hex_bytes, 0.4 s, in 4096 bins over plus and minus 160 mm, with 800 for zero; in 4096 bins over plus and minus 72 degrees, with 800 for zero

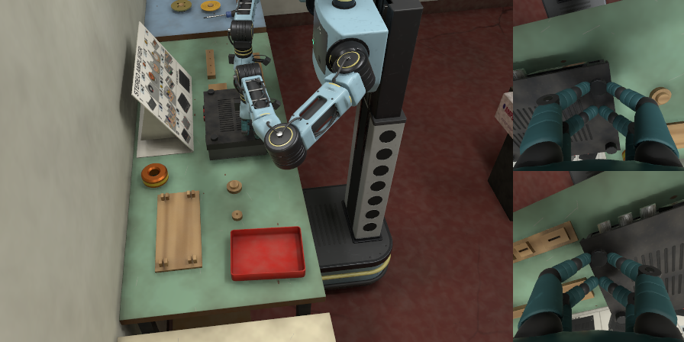R -81 1112 1461, 0 100 0, -22 0 -98, 19, tips 18 -17 131, 19 19 131, -19 7 127, -19 -7 127. L -57 1112 1220, 0 100 0, -9 0 -100, 19, tips 18 17 131, 19 -18 131, -19 -8 127, -19 8 127. Base. Camera 2030, -3 73 68, 100 4 0

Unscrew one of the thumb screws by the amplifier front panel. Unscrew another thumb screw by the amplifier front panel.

8508B97FE7F67F72A7F6480080080080080080080080080080080080084A8B67F28048032B4F71800800800800800800800800800800800800800800800
